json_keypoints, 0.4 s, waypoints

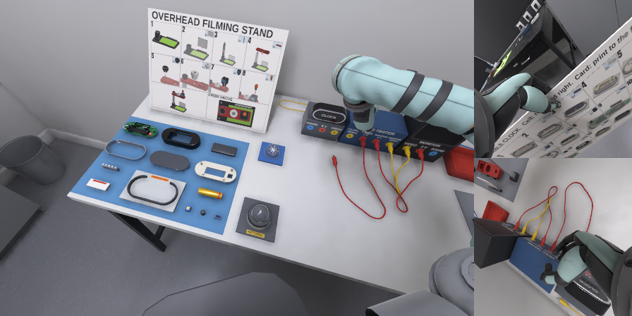R 458 -487 951, 43 -83 -35, -52 9 -85, 12, tips 14 22 91, 14 57 92, 6 36 62. L -128 631 768, 0 -1 -100, 0 -100 1, 0, tips 12 -38 104, 17 -48 105, 3 -48 105. Base. Head -14 46. Camera 152 -20 1321, 55 -17 -82, -24 -97 4
{"right": {"points": [406.5, -387.5, 993.9, 466.2, -488.7, 964.8, 449.7, -485.9, 938.1], "thumb": [14.4, 22.2, 90.8], "index": [14.3, 56.5, 91.6], "middle": [5.5, 36.2, 62.5]}, "left": {"points": [-127.0, 632.4, 887.5, -127.6, 620.9, 767.6, -127.5, 640.9, 767.4], "thumb": [12.1, -38.2, 103.6], "index": [16.9, -47.6, 104.6], "middle": [2.6, -47.7, 104.8]}, "base": [0.0, 0.0, 0.000], "head": [-0.250, 0.798]}

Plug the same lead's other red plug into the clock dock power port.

{"right": {"points": [384.1, -402.5, 1006.0, 467.3, -452.2, 933.4, 441.8, -464.6, 919.5], "thumb": [14.4, 22.3, 90.9], "index": [14.2, 56.4, 91.6], "middle": [5.6, 36.4, 62.0]}, "left": {"points": [-127.0, 632.2, 888.6, -127.5, 620.9, 768.7, -127.5, 640.9, 768.5], "thumb": [15.6, -63.1, 89.7], "index": [16.4, -30.3, 96.0], "middle": [3.7, -38.4, 99.9]}, "base": [0.0, -0.1, 0.000]}
